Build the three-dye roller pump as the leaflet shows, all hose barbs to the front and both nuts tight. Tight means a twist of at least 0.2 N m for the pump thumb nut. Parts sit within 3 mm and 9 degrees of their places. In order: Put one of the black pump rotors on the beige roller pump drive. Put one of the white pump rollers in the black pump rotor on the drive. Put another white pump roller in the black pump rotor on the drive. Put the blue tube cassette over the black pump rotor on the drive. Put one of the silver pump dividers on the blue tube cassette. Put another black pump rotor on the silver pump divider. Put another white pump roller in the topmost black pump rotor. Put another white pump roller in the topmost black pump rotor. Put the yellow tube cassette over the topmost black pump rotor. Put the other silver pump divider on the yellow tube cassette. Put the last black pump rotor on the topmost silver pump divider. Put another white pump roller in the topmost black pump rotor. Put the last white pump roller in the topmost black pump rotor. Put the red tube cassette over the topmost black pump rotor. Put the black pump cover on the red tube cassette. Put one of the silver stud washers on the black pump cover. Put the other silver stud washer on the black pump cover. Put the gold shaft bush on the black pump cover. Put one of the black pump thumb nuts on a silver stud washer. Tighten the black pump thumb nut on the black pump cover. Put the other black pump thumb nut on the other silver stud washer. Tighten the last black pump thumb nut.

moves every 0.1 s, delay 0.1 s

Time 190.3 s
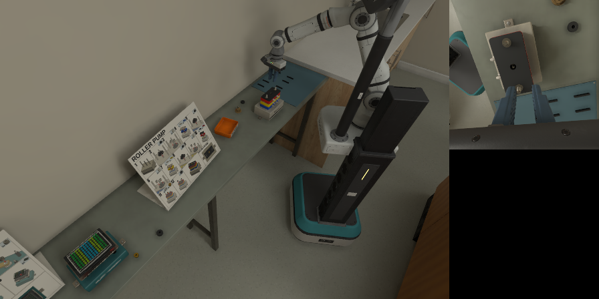C549 R568714566500600500434500576022e643614531

R513492530500506499500
R510497523500504500500
R507500516
R504501509
hold
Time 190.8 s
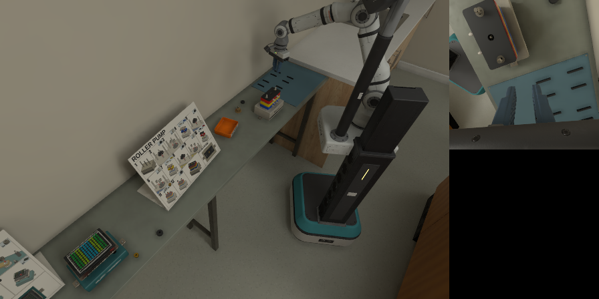C549 R574710580500600499443500582022e646614536

R500500500
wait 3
B500500497
B500500487
B500500471
R501500501 B500500451
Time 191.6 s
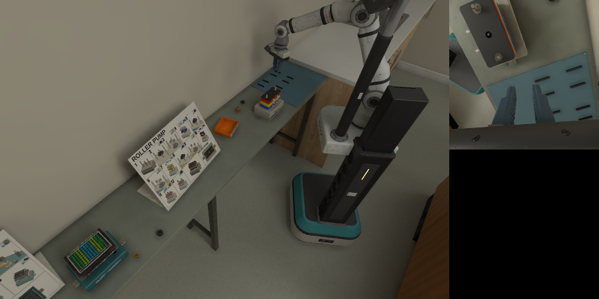C549 R574710581500600500443500582022e646614536

R502500502 B499500433
B499500417
R501500501 B498500404
R500500501500501500500 B499499394
R502500502 B498500390
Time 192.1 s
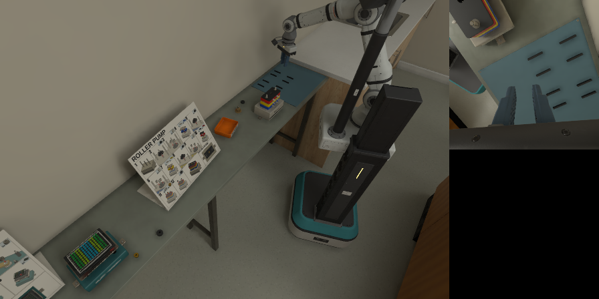C549 R589710597500600500456500590022e653614542

B498500388
B499499393
B500498404
B498500416
R495501498 B500498435
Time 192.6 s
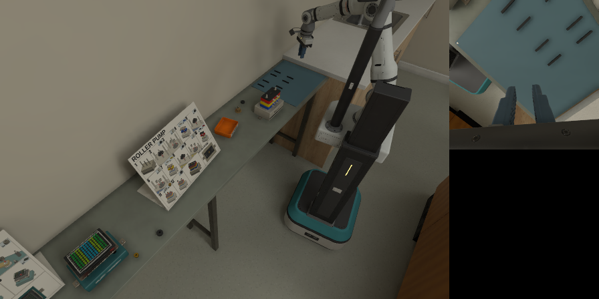C549 R619710619499600500481500598022e665614548

B501496455
R502499500 B499497471
R497500499500499499500 B496497480
B491496486
R499500498 B486496487
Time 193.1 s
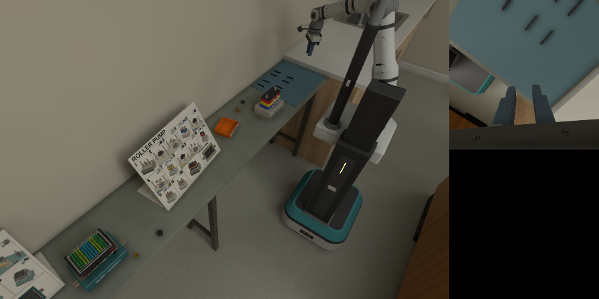C549 R629710624500600500490500600022e669614550

B480496486
B475497484
R500499500 B470497481
B465498479
B460498476
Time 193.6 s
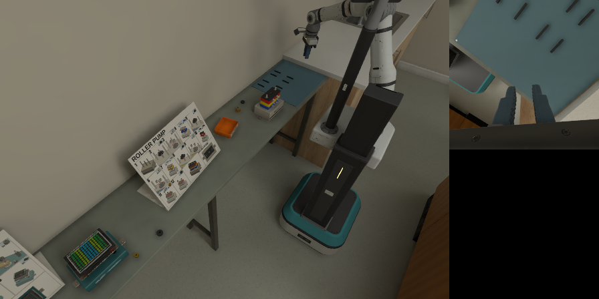C549 R622710615500600500490500600022e662614541

B456499473
B452500471
B449501470
R500500500 B446501470
B443502470
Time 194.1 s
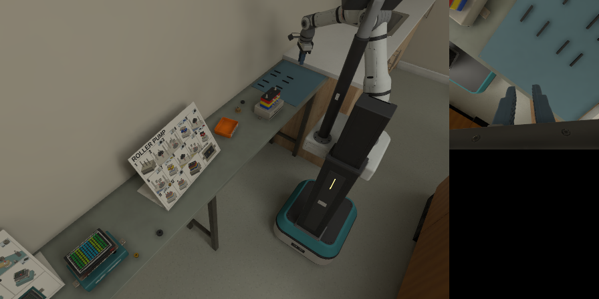C549 R611710598500600500492500600022e649614523

B441503470
B440503471
B439504473
B438504475
B438504478
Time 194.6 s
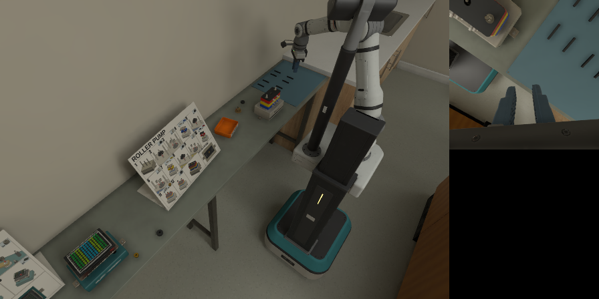C549 R598710578500600500497500600022e633614501

B439505480
B440505482
B441505485
R499500500 B443505488
B446504491
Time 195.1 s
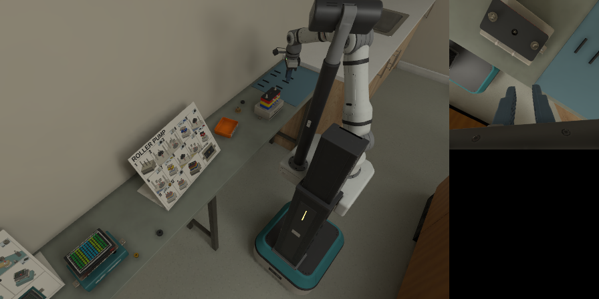C549 R585710557500600500503500600022e616614479

B448504494
B451504497
B455504499
B459503501
B463503503
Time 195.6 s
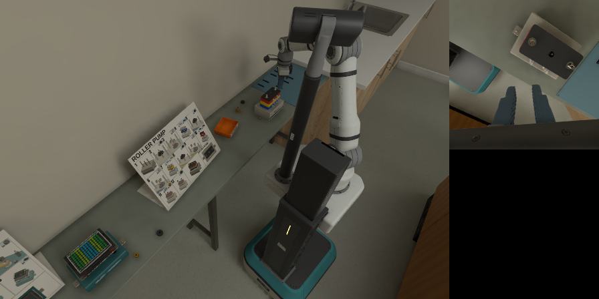C549 R572710540500600500507500600022e600614461

B468503504
B473503504
B477503504
B482503504
B488503504
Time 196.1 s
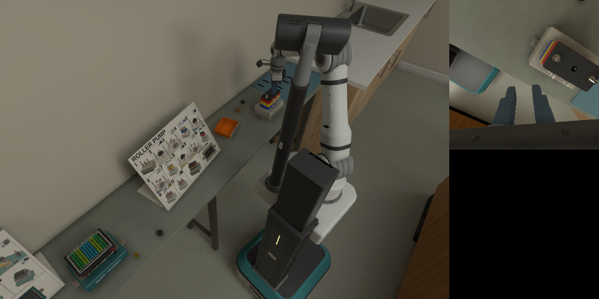C549 R563710530500600500508500600022e589614450

B494503504
B498503505
B500503510
B500503517
B500503526
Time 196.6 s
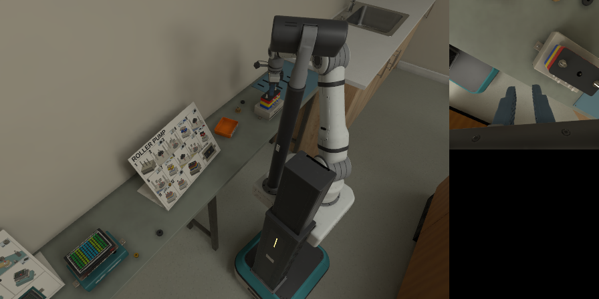C549 R560710528500600500508500600022e586614447

R499500500 B501503535
R499500500 B501503544
B501504554
R499500499 B501504562
B502505571
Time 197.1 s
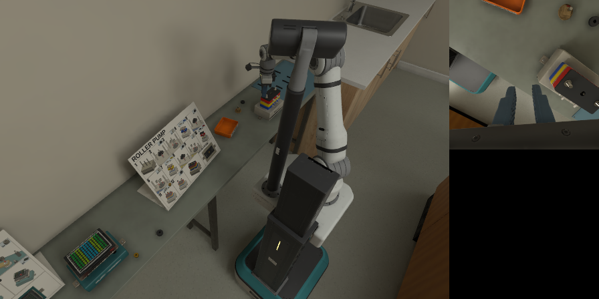C549 R549710524500600500500500600022e582614446

B501505578
B501504586
R499500499 B501505591
B502506598
B501506604
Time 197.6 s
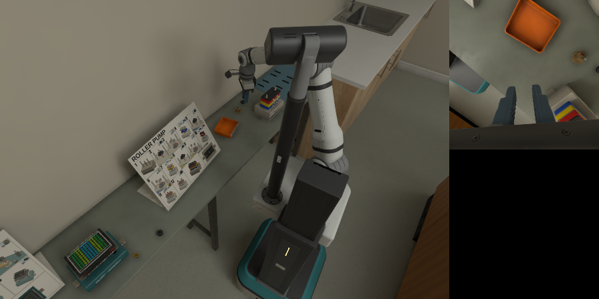C549 R523710512500600500479500598022e571614444

R500500499 B499505610
B501508612
B504511611
B501507607
B499505610
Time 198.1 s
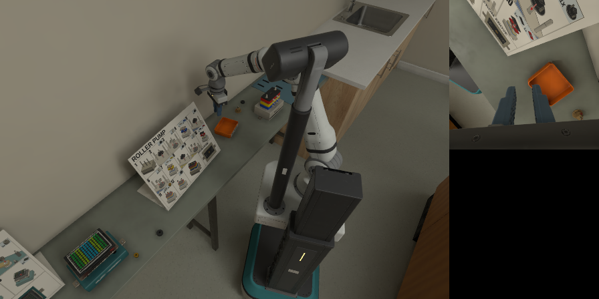C549 R489711488501600500451500587022e557614436

R502495494501499501500 B504509612
B504509609
B499502598
B500503608
B504509605
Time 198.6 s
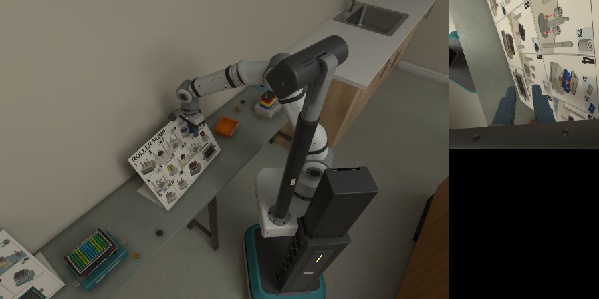C549 R466711450501600500425501567022e546614422

B500504597
R504499501 B498500594
B502504595
B502505589
B498499577
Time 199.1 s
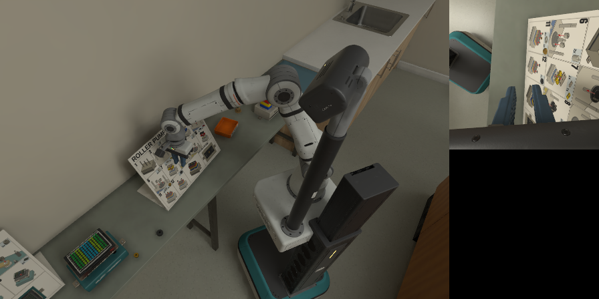C549 R454709408499600500408499540022e537614407

B499499578
B501503574
B499500568
R502500502 B498498563
B500501556
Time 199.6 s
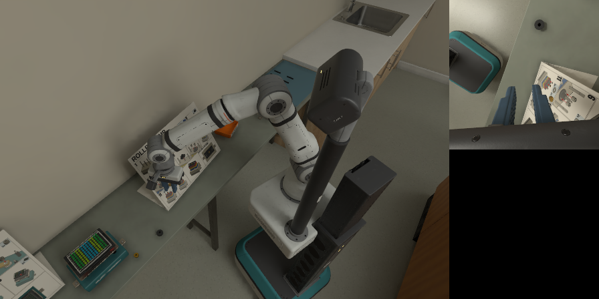C549 R451711381501600500402501521022e535614396

B501501548
R496504501500501499500 B499499537
R504497501 B499499532
B499500523
hold
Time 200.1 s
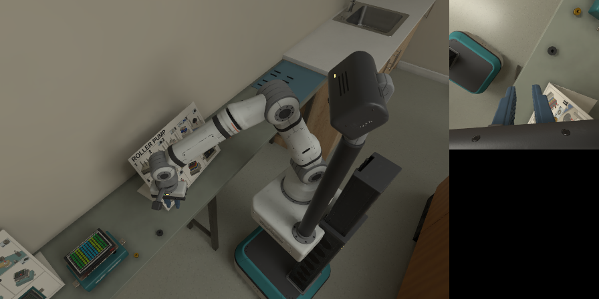C549 R455710365500600500401500510022e535614390

R500500501
hold
hold
hold
R500500501
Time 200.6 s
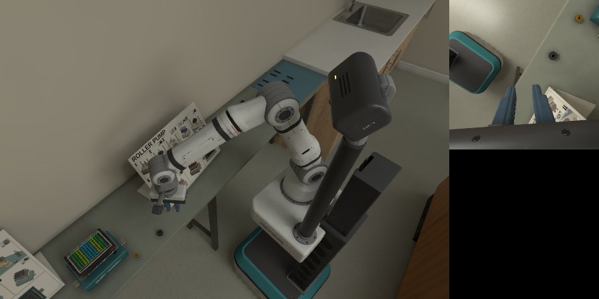C549 R455710363500600500400500508022e535614389

hold
hold
R491506495500503500507 B500500500
R480512490500506500500
R469522484500511500500
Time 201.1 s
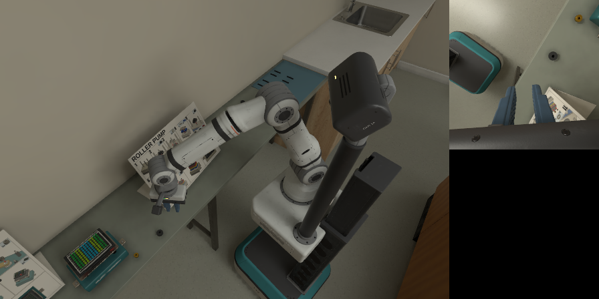C549 R454711362500600500400500510022e534615388

R465528481500515500500
R465531481500518500500
R467531482500520501500
R469531483500520501500
R470530484499520501500
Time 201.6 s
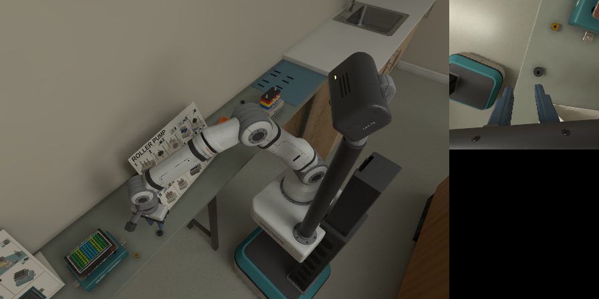C549 R437724354501600500407501536029e517628381

R470531484499520501500
R470533485500520501500
R471535485500519500500
R473537485500517500500
R477536488500514501500
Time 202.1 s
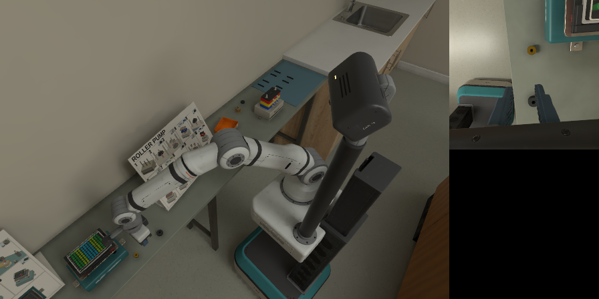C549 R422740346501600500424500565029e502647374

R483533491500510501500
R490525494500506501500
R495519497
R498510499
R499504500
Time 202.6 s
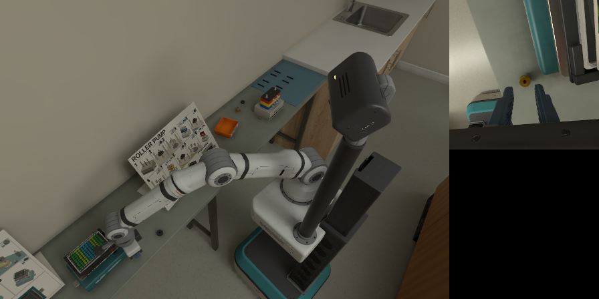C549 R414755341500600500436500577029e494662371

hold
hold
R499507499
R498514499
R499515499499500500500
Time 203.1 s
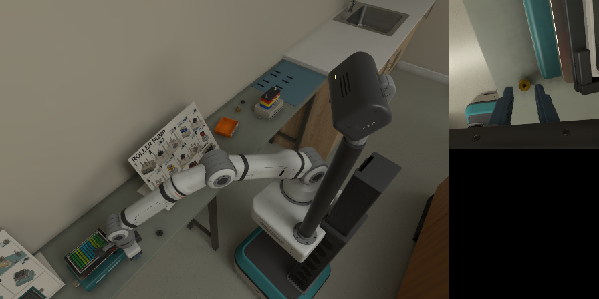C549 R413758341500600500436500577029e494663371

R500511500
R500506501
R500504500
hold
hold
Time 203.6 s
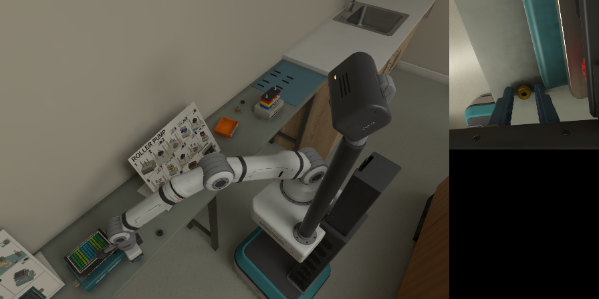C549 R413763341500600499436500577029e493666370

R500500500500500500478
hold
hold
hold
hold
hold
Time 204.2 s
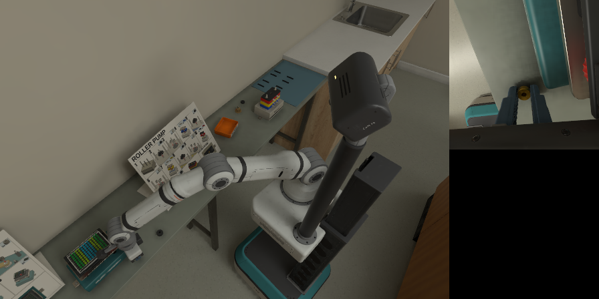C549 R413763341500600499436500577016e492666370

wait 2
R500486500
R502471502
R509459512
R518459526500499500500
R528466542
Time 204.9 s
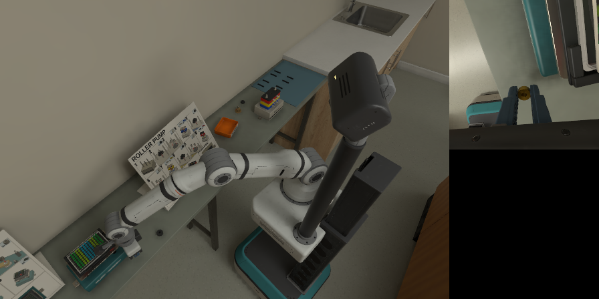C549 R414753343500600499436500576016e495659372

R536476552
R540483557501499499500
R540485558
R540487558501499499500
R541488558500499499500
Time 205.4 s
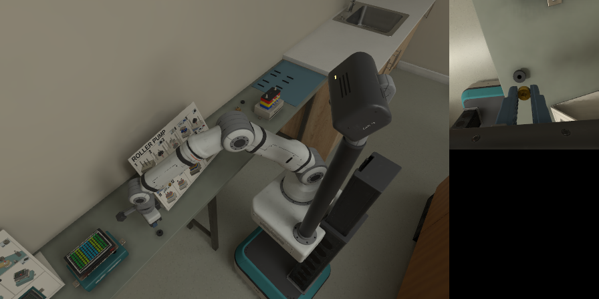C549 R432741368499600500434500575016e509634386

R541488559500498499500
R541489559
R540490559501498500500
R541491559
R541491559501498499500
